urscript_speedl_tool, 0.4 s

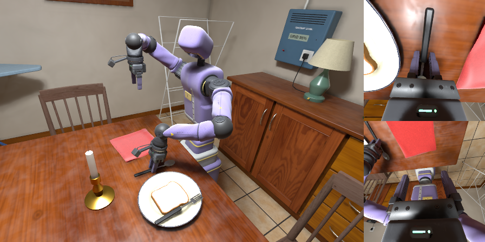R -185 298 808, 0 100 0, -50 0 87, 68. L -88 581 578, -22 97 -13, -50 0 87, 20. Camera 596, 3 51 86, 100 -6 0

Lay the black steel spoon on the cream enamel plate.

speedl(in_tool([0.002, -0.004, 0.017, 0.00, 0.00, 0.09]), a=5) # right
rq_move(0) # right
speedl(in_tool([0.006, -0.002, -0.023, 0.00, 0.00, 0.00]), a=5) # left
rq_move(255) # left
